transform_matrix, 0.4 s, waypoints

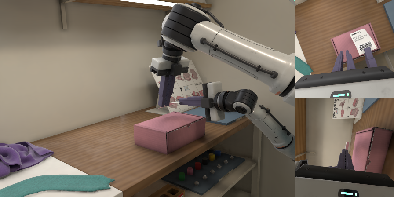R 563 -17 161, 98 -14 -13, -13 3 -99, 0. L 585 73 171, 29 -7 -95, -25 -97 0, 12. Base. Camera -17 806 380, 67 -72 -20, -74 -67 -4
right matrix: -0.142 -0.132 0.981 0.563 -0.990 0.025 -0.140 -0.017 -0.006 -0.991 -0.134 0.161; gripper: 0.000
left matrix: 0.925 -0.245 0.291 0.585 -0.233 -0.970 -0.075 0.073 0.301 0.001 -0.954 0.171; gripper: 0.012
base: 0.000 0.000 0.000

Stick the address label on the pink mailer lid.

right matrix: -0.142 -0.138 0.980 0.568 -0.990 0.020 -0.141 -0.016 0.000 -0.990 -0.139 0.138
left matrix: 0.944 -0.158 0.290 0.612 -0.152 -0.987 -0.045 0.063 0.293 -0.001 -0.956 0.153; gripper: 0.026
